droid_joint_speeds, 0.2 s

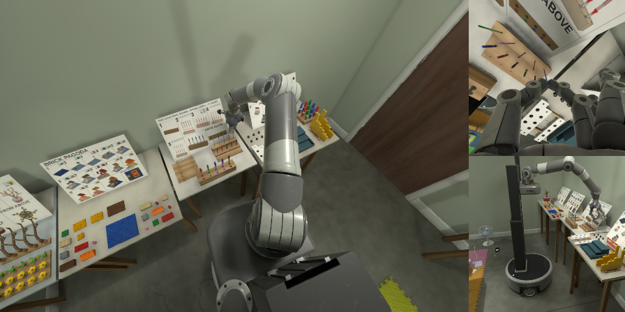R joints 29 72 31 73 -60 48 47, 733 -125 927, 11 -2 -99, 74 -67 10, 0, tips 0 -11 176, 30 104 173, 0 10 178, -30 100 174. Torso joints 980. Base. Head -20 58. Camera 5 133 1835, 50 -18 -85, -34 -94 0

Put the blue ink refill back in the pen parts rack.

[0.05, 0.02, 0.09, 0.00, -0.12, 0.05, 0.03, 1.00, 0.000, 0.000, 0.000, 0.000, 0.000, 0.000, 0.000, 0.000, 0.000, 0.000, 0.000, 0.000, -0.033, 0.000, 0.000, 0.00, 0.00, 0.00]
